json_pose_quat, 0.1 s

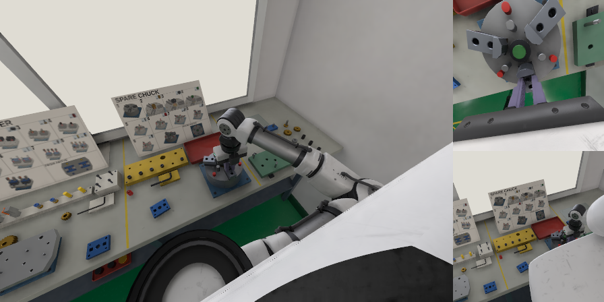R 547 -197 975, 0 0 -100, -6 -100 0, 15. Base. Head -26 49. Camera 240 -34 1469, 60 -29 -75, -44 -90 0
{"arm": {"position": [0.547, -0.197, 0.975], "rotation": [0.000, 0.999, -0.032, 0.002], "gripper": 0.015}, "base": [0.000, 0.000, 0.000], "head": [-0.450, 0.849]}

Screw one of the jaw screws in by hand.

{"arm": {"position": [0.547, -0.196, 0.975], "rotation": [0.000, 0.993, -0.119, 0.001], "gripper": 0.000}}
